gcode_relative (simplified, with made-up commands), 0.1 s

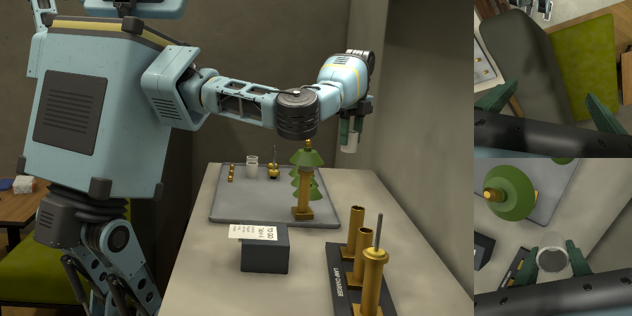R 304 -614 1073, 0 0 -100, 94 -33 0, 42. L 354 249 1213, 0 0 -100, 0 100 0, 110. Base. Camera -956 -1034 1382, 81 51 -28, 54 -84 4

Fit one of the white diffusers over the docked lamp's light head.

T1 G91 G1 X-19.1 Y-10.6 Z3.1 A-0.1 B0.1 C-2.1 S38.0
